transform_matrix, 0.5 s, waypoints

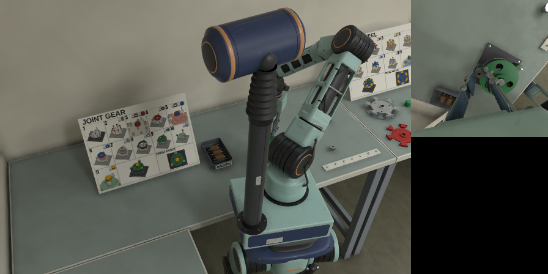R 429 -75 115, 1 -1 -100, -59 -80 0, 24. Base. Camera -778 364 1224, 73 -10 -67, -16 -99 -2
matrix: 0.804 -0.595 0.006 0.429 -0.595 -0.804 -0.008 -0.075 0.010 0.002 -1.000 0.115; gripper: 0.024
base: 0.000 0.000 0.000

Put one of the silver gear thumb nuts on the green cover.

matrix: 0.804 -0.595 0.007 0.428 -0.595 -0.804 -0.007 -0.074 0.010 0.001 -1.000 0.115; gripper: 0.012
